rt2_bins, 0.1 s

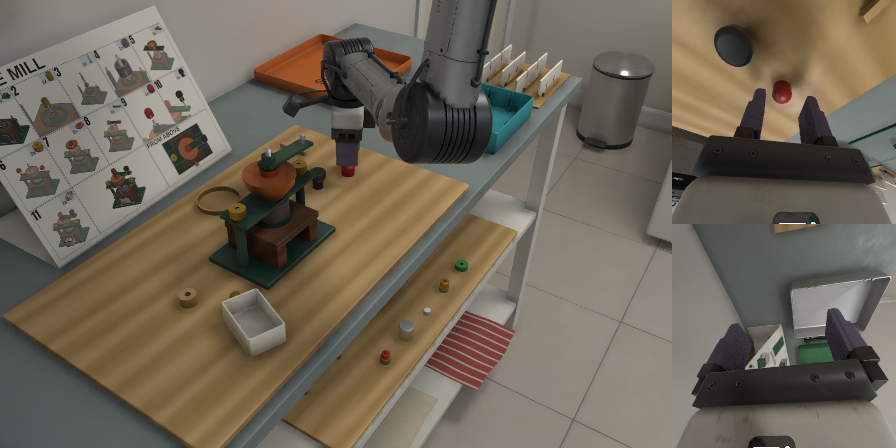R 583 -214 1226, 0 0 -100, 0 100 0, 94. L -60 -6 908, 0 0 -100, -89 -45 0, 43. Base. Camera 829 525 1526, -68 -42 -60, -53 85 0

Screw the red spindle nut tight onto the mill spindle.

0 128 128 128 128 128 128 0 129 128 122 128 128 128 138 128 128 128
